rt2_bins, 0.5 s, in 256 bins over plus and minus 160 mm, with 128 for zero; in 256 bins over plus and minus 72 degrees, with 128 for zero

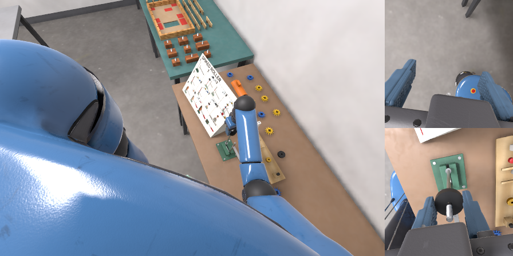R 501 51 993, 0 0 -100, 77 -64 0, 40. L 182 518 1055, 40 15 -91, 34 -94 0, 94. Base. Camera 84 33 1747, 39 23 -89, 51 -86 0

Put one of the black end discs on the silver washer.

0 128 128 117 128 128 128 162 128 128 128 128 128 128 0 128 128 128
